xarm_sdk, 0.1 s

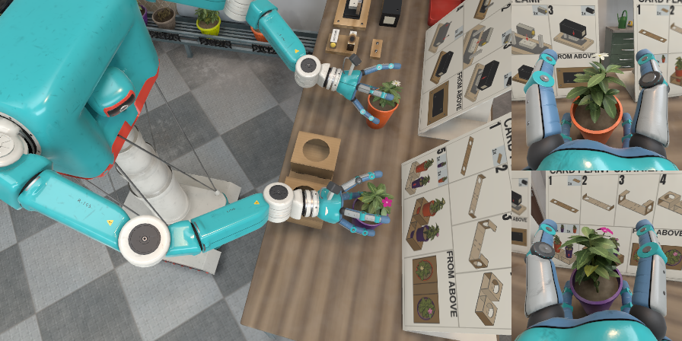R 760 -116 124, 97 23 -11, 9 -71 -70, 126, tips 0 -73 123, 73 0 123, 0 66 125, -66 0 125. L 756 204 125, 99 -8 -11, 2 -71 70, 126, tips 0 73 123, 73 0 123, 0 -73 123, -73 0 123. Base. Camera 647 -459 883, -19 43 -88, 96 26 -8
right.set_servo_cartesian([760.3, -115.8, 123.7, -98.6, -44.8, -70.3])
right.set_gripper_position(847)
right.move_thumb(0.0, -73.1, 122.9)
right.move_index(72.8, 0.0, 123.4)
right.move_middle(0.0, 66.0, 125.3)
right.move_ring(-66.0, 0.0, 125.4)
left.set_servo_cartesian([756.0, 204.5, 124.7, 98.9, -44.7, 79.1])
left.set_gripper_position(850)
left.move_thumb(0.0, 72.6, 122.9)
left.move_index(72.7, 0.0, 122.9)
left.move_middle(0.0, -72.6, 122.9)
left.move_ring(-72.8, 0.0, 123.0)
base.move(0.0, 0.0, 0.0)

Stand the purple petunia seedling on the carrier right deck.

right.set_servo_cartesian([760.3, -115.9, 123.8, -98.6, -44.8, -70.3])
right.set_gripper_position(780)
right.move_thumb(0.0, -73.3, 123.3)
right.move_index(73.1, 0.0, 123.3)
right.move_middle(0.0, 55.6, 125.5)
right.move_ring(-58.0, 0.0, 125.6)
left.set_servo_cartesian([756.0, 204.6, 124.7, 98.9, -44.7, 79.1])
left.move_thumb(0.0, 72.8, 122.5)
left.move_index(72.7, 0.0, 123.0)
left.move_middle(0.0, -72.9, 122.8)
left.move_ring(-72.7, 0.0, 122.8)
